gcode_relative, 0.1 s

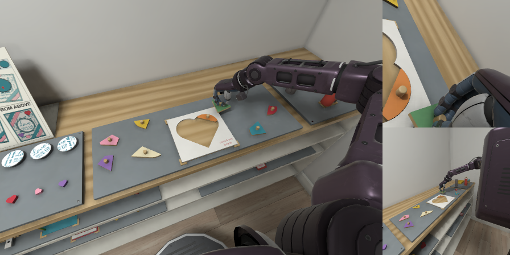R 520 -311 65, 1 -1 -100, 87 49 0, 4, tips 13 31 105, 20 47 105, 5 49 105, -8 35 49, -18 34 44. Base. Head -22 52. Camera 120 -31 526, 57 -23 -79, -37 -93 0

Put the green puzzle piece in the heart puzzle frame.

G91 G1 X-5.6 Y12.1 Z-0.1 A-0.1 B-0.1 C2.1 S0.0
M100 (index) 1.1 1.3 -0.2
